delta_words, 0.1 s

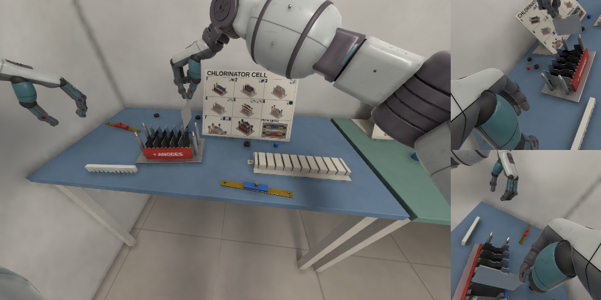R -132 193 529, -14 99 -1, -94 -13 31, 0, tips 22 53 152, 25 68 154, 9 56 79. L -505 227 434, 0 100 0, -60 0 -80, 50, tips 22 -23 153, 30 -93 154, 6 -93 154. Camera 433, 0 65 76, 100 0 0

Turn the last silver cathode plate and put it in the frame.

R left 12 down 11 away 4 ccw 4t506528487i505469484m500500500 L near 1 tipaway 0 open 1t500500500i500501500m500500500
